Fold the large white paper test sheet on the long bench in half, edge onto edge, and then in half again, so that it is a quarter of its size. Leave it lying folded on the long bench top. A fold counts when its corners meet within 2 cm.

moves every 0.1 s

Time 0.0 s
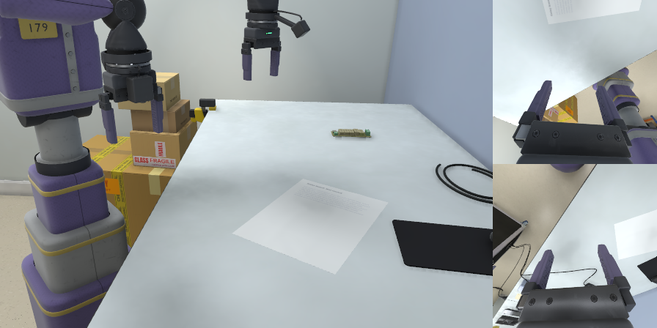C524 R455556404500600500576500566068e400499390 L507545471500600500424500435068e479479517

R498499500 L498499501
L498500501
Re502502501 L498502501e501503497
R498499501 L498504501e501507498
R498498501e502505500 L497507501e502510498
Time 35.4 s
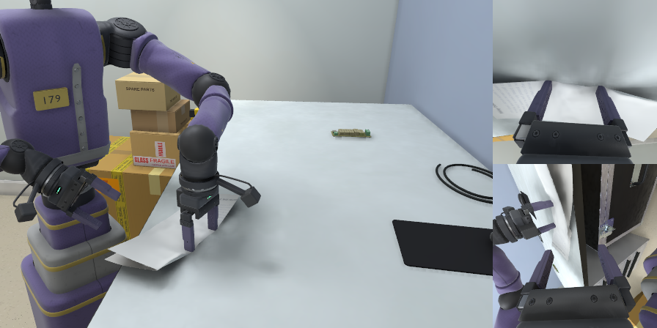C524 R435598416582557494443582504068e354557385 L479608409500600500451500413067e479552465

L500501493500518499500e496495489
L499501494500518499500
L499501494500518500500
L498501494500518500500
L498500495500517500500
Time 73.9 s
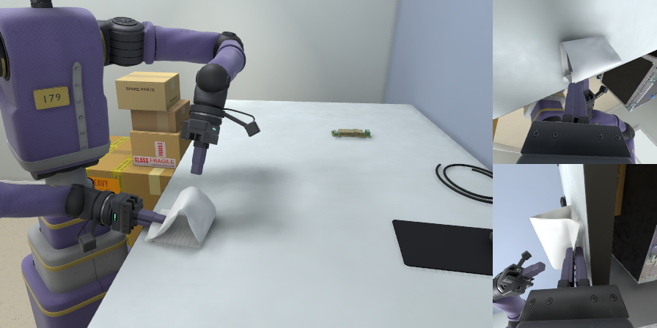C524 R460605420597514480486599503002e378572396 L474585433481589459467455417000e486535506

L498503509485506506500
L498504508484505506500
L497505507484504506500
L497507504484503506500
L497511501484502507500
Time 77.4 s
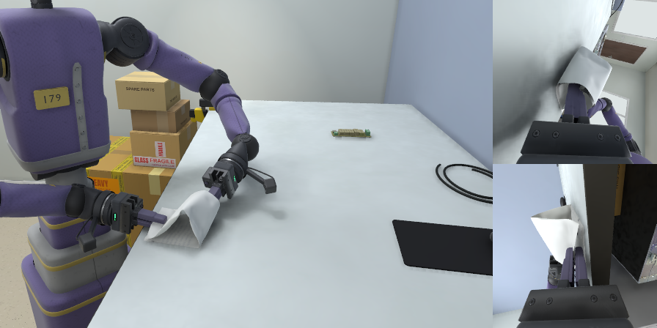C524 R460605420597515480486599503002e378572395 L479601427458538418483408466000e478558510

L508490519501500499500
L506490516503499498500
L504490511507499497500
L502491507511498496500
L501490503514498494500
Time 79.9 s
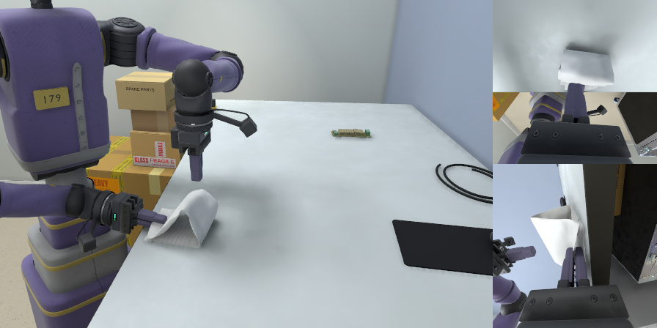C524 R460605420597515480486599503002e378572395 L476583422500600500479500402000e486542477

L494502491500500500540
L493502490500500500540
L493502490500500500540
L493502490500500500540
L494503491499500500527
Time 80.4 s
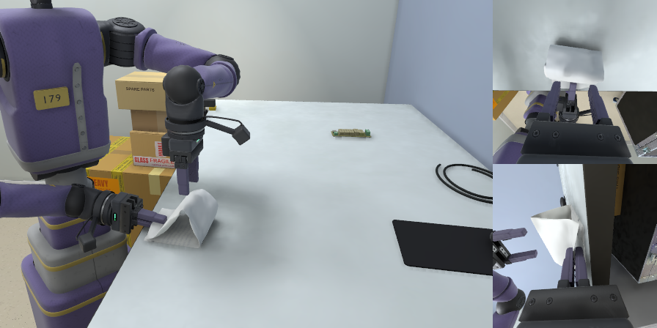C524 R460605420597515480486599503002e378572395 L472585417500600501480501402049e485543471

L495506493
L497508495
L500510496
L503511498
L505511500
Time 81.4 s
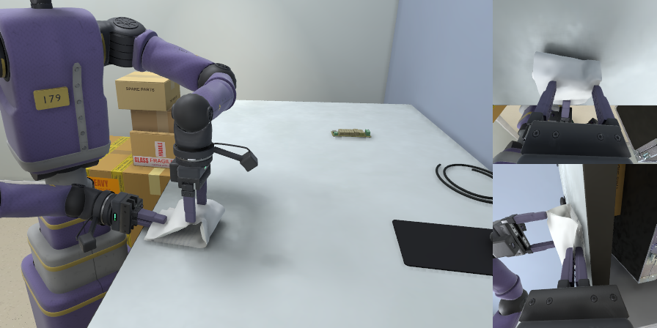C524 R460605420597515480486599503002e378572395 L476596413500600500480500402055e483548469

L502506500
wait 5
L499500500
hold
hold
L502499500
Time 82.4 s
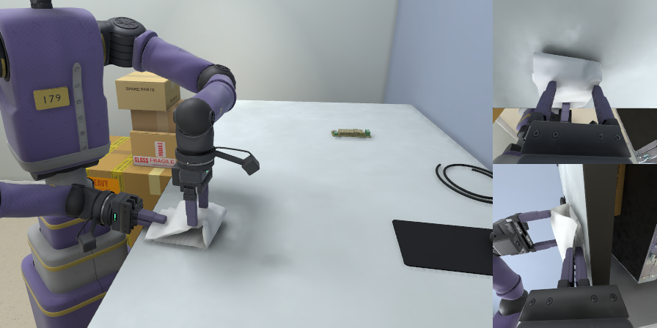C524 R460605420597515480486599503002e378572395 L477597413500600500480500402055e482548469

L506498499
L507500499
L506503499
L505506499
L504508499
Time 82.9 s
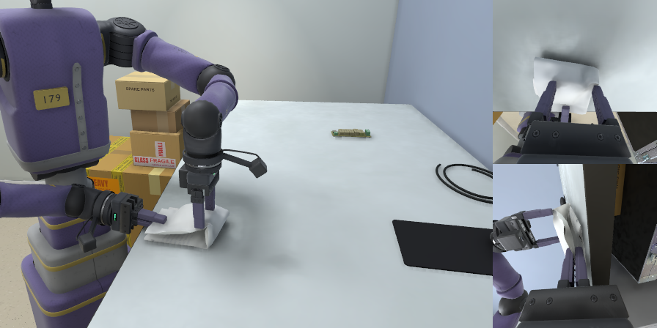C524 R460605420597515480486599503002e378572395 L480599412499600500479500402054e482548468

L504509500
L503509500
L502506500
hold
hold
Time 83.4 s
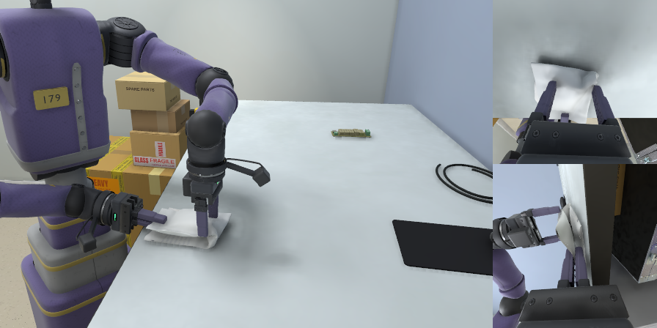C524 R460605420597515480486599503002e378572395 L482602412499600500479500402055e481550468

hold
hold
L498494501
L497489502
L498487502500500500497
L500486502
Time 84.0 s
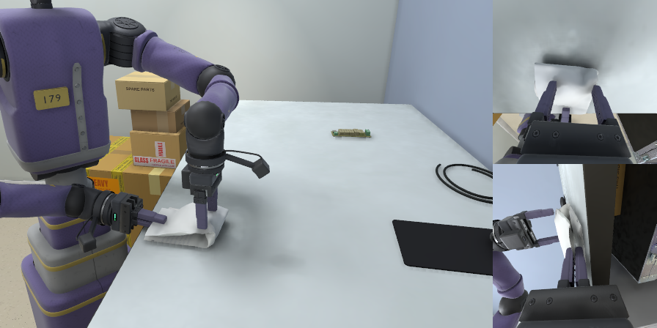C524 R460605420597515480486599503002e378572395 L481598413500600500479500402052e482548469

L503485502
L506486503
L504492502
hold
hold
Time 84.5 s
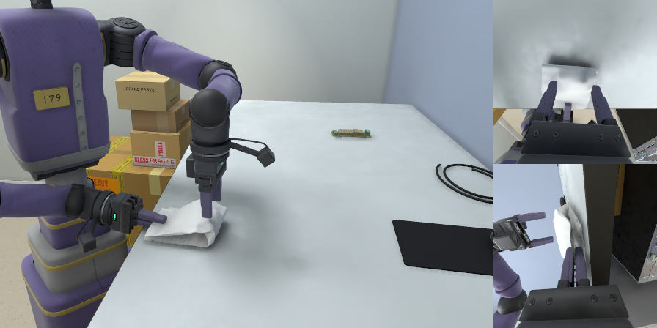C524 R460605420597515480486599503002e378572395 L483593413500600500479500402052e483546469

L500507501500500499503
L501515501
L501517501e498504497
L501516501500500500500
L501514500500500500497
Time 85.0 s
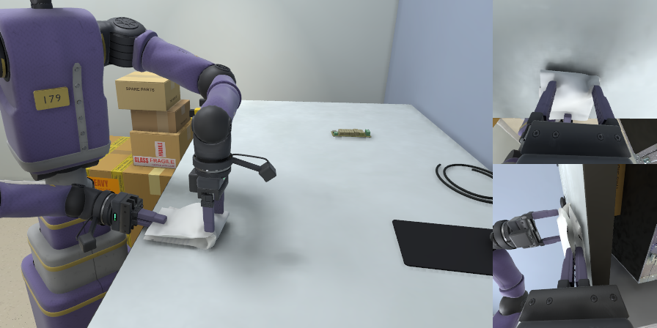C524 R460605420597515480486599503002e378572395 L484601413500600500479500402055e482548469

L501514500500500500490
L501515500500500500490
L501512501
L502500500501500500509
L502490497
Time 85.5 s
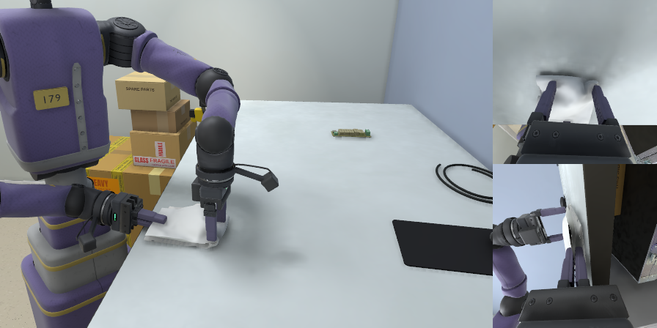C524 R460605420597515480486599503002e378572395 L485604413499600501479500402055e481550468

L501491494500500499500
L501497493
L501505495
L501511497
L500514499
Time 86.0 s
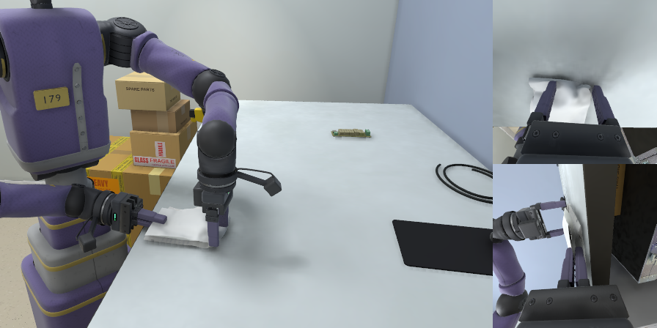C524 R460605420597515480486599503002e378572395 L486606410500600501479501402055e480550465

L500513500
L500511500500500500497
L499506501499500500496
L499495502499500500490
L500485504
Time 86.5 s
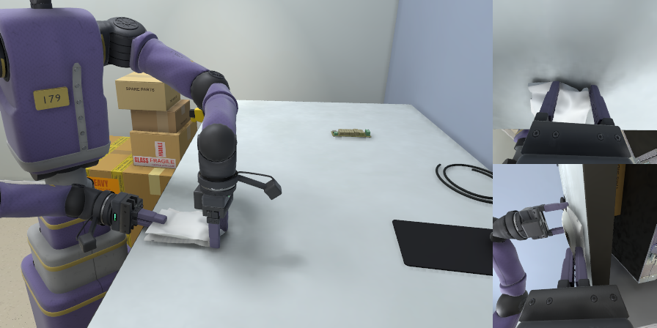C524 R460605420597515480486599503002e378572395 L487606410500600501479501402045e479551464

L500482509500500500509
L501486513
L502495516
L502503516
L502509512500500500500
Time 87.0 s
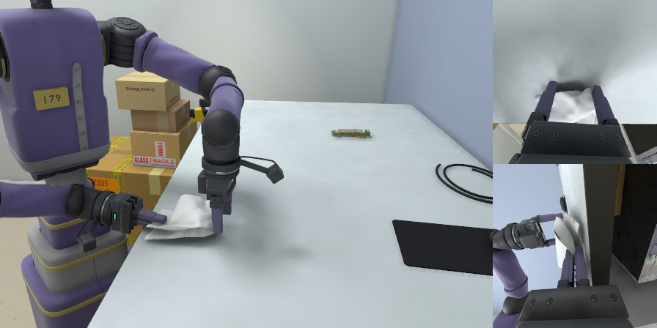C524 R460605420597515480486599503002e378572395 L488603417500600500479500402055e483549472

L501513507
L500514503
L500513501
L500508501
L499502501
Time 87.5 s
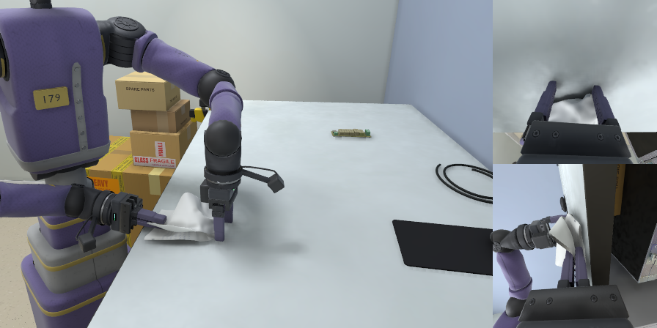C524 R460605420597515480486599503002e378572395 L488608418500600500479500402054e482552473

L498493500e501494497
L498484498
L497484495
L496492492
L497502493
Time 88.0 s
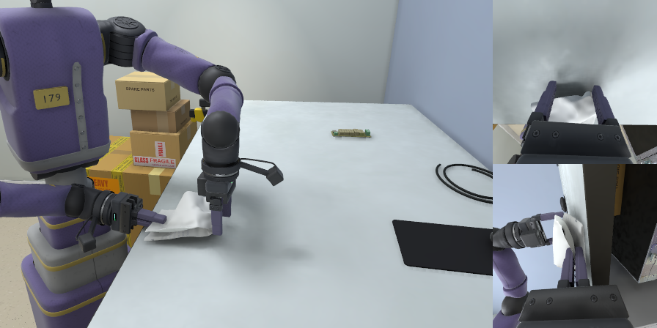C524 R460605420597515480486599503002e378572395 L488604415500600501479501402054e482549471

L498510495
L499513497
L500513499
L500508501
L499503501
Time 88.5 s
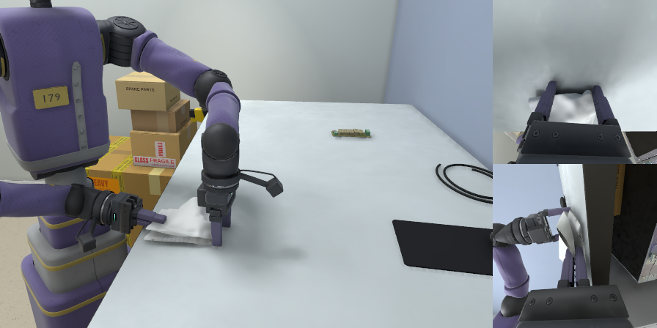C524 R460605420597515480486599503002e378572396 L488608413500600500479500402054e481551468

L498493500
L497482499
L496475499
L496475499
L497484500
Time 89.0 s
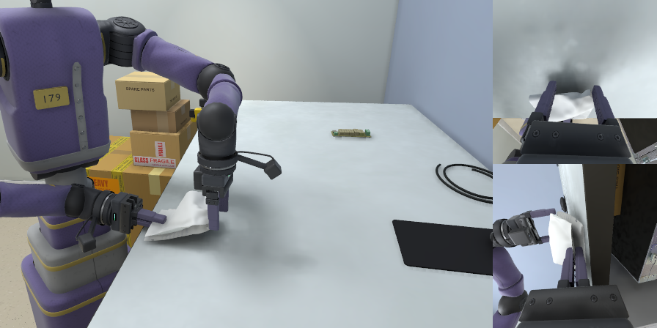C524 R460605420597515480486599503002e378572396 L486598413500600500479500402054e482548468

hold
hold
hold
L505499499
L510499498
L511496498
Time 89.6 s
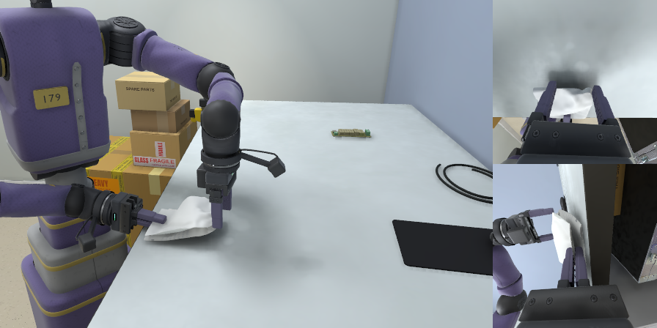C524 R460605420597515480486599503002e378572396 L489598412500600501479501402054e482547468

L509492499
L507487499
L506484499
L503490500
L500496500
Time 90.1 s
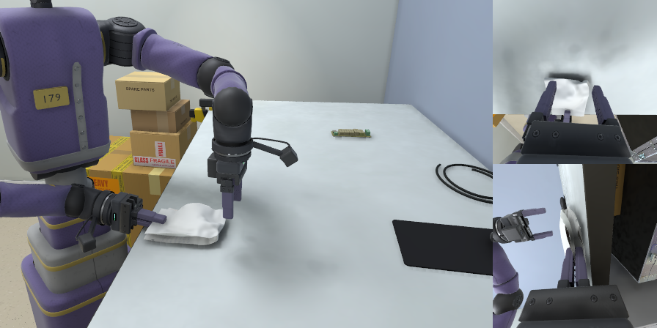C524 R460605420597515480486599503002e378572396 L493592411500600501479501402054e483544466

hold
hold
hold
L488505503
L478510505
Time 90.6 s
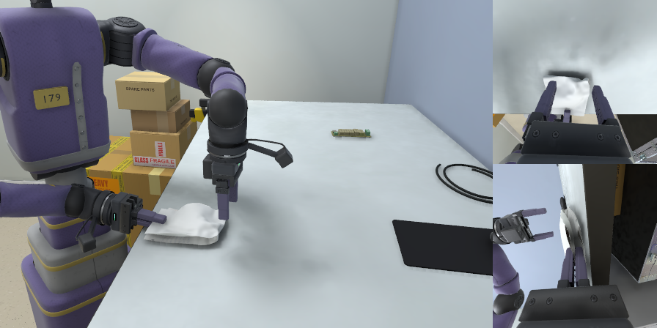C524 R460605420597515480486599503002e378572396 L490594412500600501479501402054e483545467

L479513504
L484516503e499506501
L491518503
L496517502
L499516501
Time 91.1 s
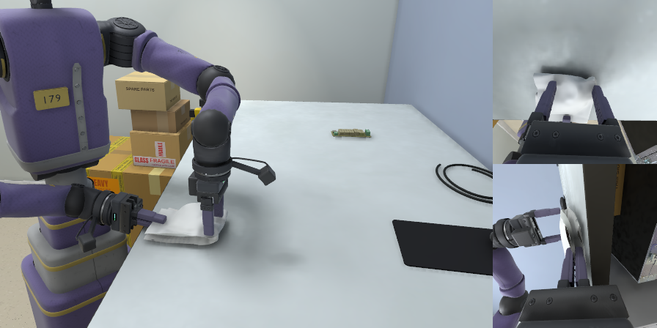C524 R460605420597515480486599503002e378572395 L484603413500600501479501402054e482549468

L500515500
L501514500
L501512501
L500508501
L500504501
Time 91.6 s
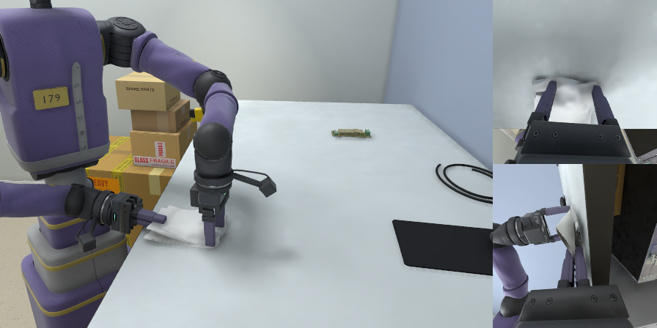C524 R460605420597515480486599503002e378572395 L485608413500600500479500402054e481551468

L499495501
L499484501
L498475501
L498473501
L499482501
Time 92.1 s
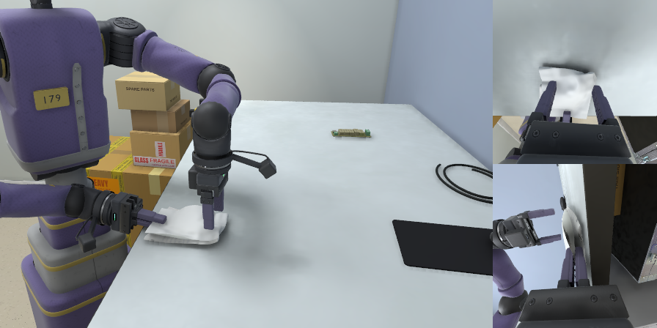C524 R460605420597515480486599503002e378572395 L484598413500600500479500402054e482548469

L499494501
hold
hold
hold
L501504509
L503509516
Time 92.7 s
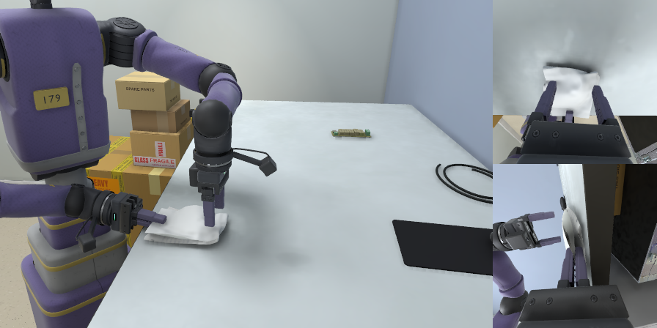C524 R460605420597515480486599503002e378572395 L485599415500600501479501402054e483548470

L503512515
L502513510
L501513504
L501514502
L501514501
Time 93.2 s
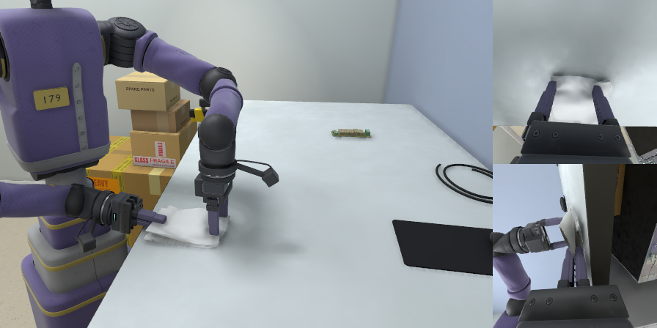C524 R460605420597515480486599503002e378572395 L486606418500600500479500402055e483551474

L501513501
hold
L500504500
L500495500
L499485499
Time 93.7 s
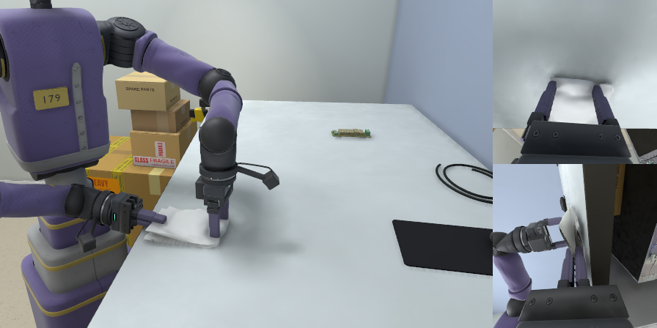C524 R460606420597515480486599503002e378572395 L486606418500600500479500402054e483551474

L497481494e502490493
L496484489e499490487
L495490483
L495496481
L496503483
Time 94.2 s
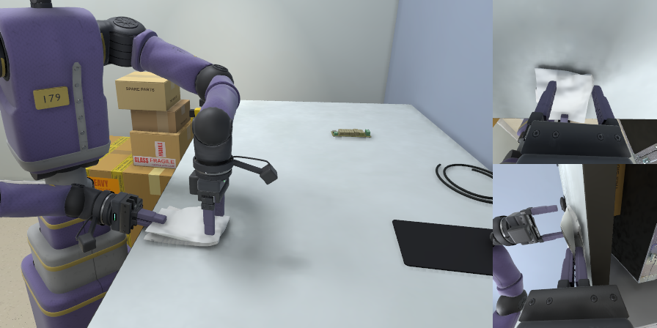C524 R460605420597515480486599503002e378572395 L484601410500600501479501402054e481548467

L498508487
L499511493
L499513497
L500514500
L500512500
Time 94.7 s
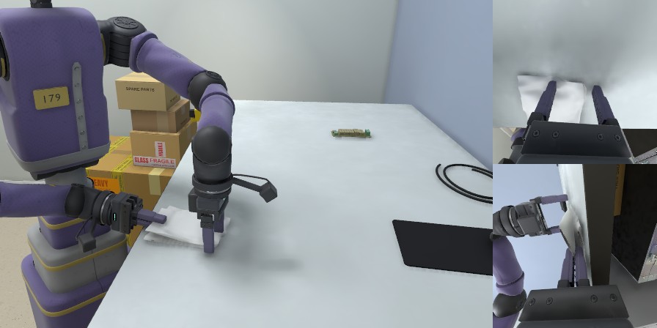C524 R460605420597515480486599503002e378572395 L484608407500600501479501402054e478550462

L500507501
L500502501
L500493502
L499484503
L500481507
